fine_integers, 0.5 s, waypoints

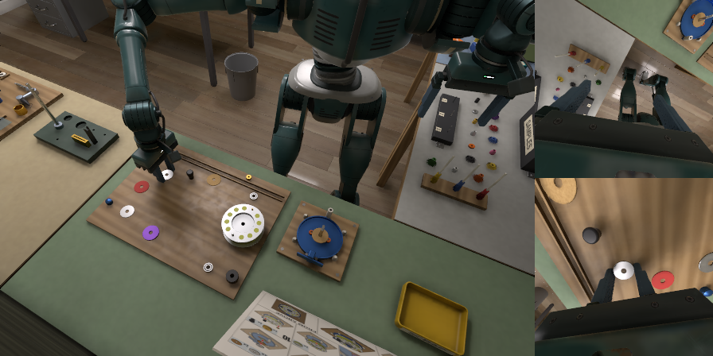R 375 -431 20, 0 0 -100, 97 -26 0, 34. L 279 222 276, 0 0 -100, 0 -100 0, 110. Base. Camera 802 -73 681, -58 -10 -81, -19 98 2
37454,-43099,2008,24903,19135,-6,3407,27860,22151,27644,-31414,-8,-12,11000,0,0,0

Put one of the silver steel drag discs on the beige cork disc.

38427,-38972,5468,24888,19116,-6,2275,27871,22171,27634,-31414,-8,-12,11000,-17,1,0
